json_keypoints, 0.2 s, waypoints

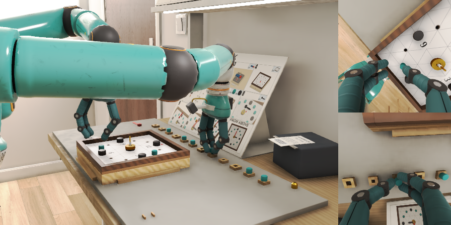R 640 -87 37, 0 7 -100, 1 100 7, 3, tips 0 -7 144, 12 13 146, -12 14 146. L 369 44 85, -12 9 -99, 74 -66 -14, 26, tips 0 23 146, 12 -20 147, -12 -20 147. Base. Camera 121 -825 337, 46 86 -22, 88 -47 -1
{"right": {"points": [640.2, -96.2, 156.9, 640.0, -99.0, 36.4, 640.2, -75.8, 38.1], "thumb": [0.0, -6.8, 144.0], "index": [11.5, 12.8, 146.5], "middle": [-11.5, 14.3, 145.9]}, "left": {"points": [382.7, 33.3, 203.5, 385.9, 28.6, 81.4, 351.7, 58.9, 88.1], "thumb": [0.0, 23.4, 146.2], "index": [11.5, -19.9, 146.7], "middle": [-11.5, -19.8, 146.5]}, "base": [0.0, 0.0, 0.000]}

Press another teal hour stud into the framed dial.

{"right": {"points": [634.5, -94.6, 183.1, 634.4, -95.8, 62.7, 633.7, -75.8, 64.2], "thumb": [0.0, -2.2, 141.6], "index": [11.5, 6.0, 144.2], "middle": [-11.5, 9.4, 144.4]}, "left": {"points": [415.3, 47.3, 210.5, 420.0, 40.8, 88.4, 388.1, 76.0, 94.7], "thumb": [0.0, 23.6, 145.3], "index": [11.5, -20.9, 146.9], "middle": [-11.5, -22.0, 147.1]}, "base": [0.0, 0.1, 0.000]}
